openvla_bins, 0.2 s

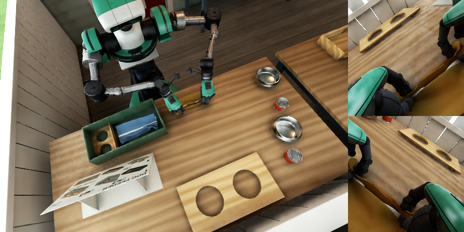R 36 -42 1037, 26 36 90, 50 74 -45, 9, tips 16 39 122, 24 62 125, 6 64 124, -10 42 57, -22 41 52. L 174 -97 1048, -5 48 88, -18 -87 47, 8, tips 17 -40 122, 23 -62 125, 6 -62 124, -10 -42 57, -22 -42 52. Base. Camera 1733, -10 -43 -90

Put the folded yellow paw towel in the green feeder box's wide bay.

126 126 129 127 129 128 0 129 138 124 127 123 126 128 123 126 128 128 128 128 128 128 128 126 129 127 129 128 0 129 119 125 127 133 126 128 133 126 128 128 128 128 128 128 128 128 128
